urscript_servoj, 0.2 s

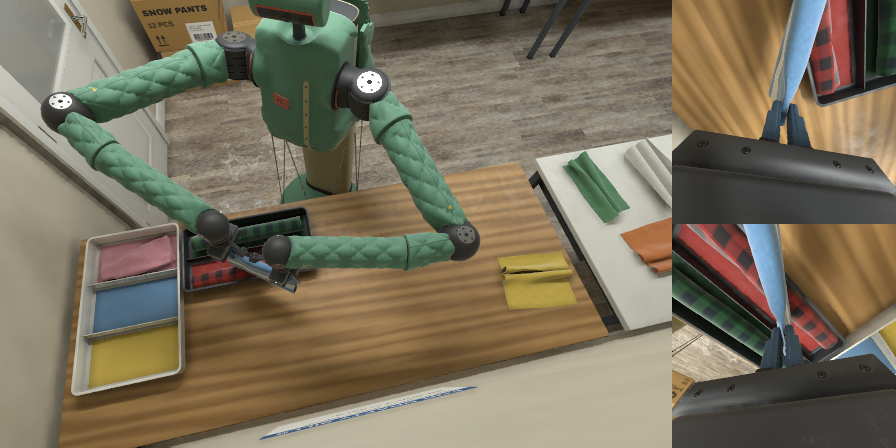R joints 104 29 -109 113 -84 74 -10, 677 -3 196, 1 0 -100, 100 2 1, 6. L joints 79 51 -79 119 84 -95 -23, 676 198 197, 0 0 -100, -100 -1 0, 10. Torso joints 684. Base. Camera 928 455 1272, -40 -15 -90, -37 93 1
servoj([1.8159, 0.5044, -1.8969, 1.9706, -1.4707, 1.2996, -0.1664]) # right
rq_move(241) # right
servoj([1.3784, 0.8944, -1.3807, 2.0760, 1.4728, -1.6600, -0.3939]) # left
rq_move(231) # left
set_torso([0.684])
set_base([0.000, 0.000, 0.0000])

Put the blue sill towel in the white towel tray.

servoj([1.8161, 0.5014, -1.8974, 1.9684, -1.4706, 1.3009, -0.1645]) # right
servoj([1.3773, 0.8966, -1.3802, 2.0759, 1.4724, -1.6576, -0.3964]) # left
rq_move(244) # left
set_base([0.009, -0.014, -0.0447])
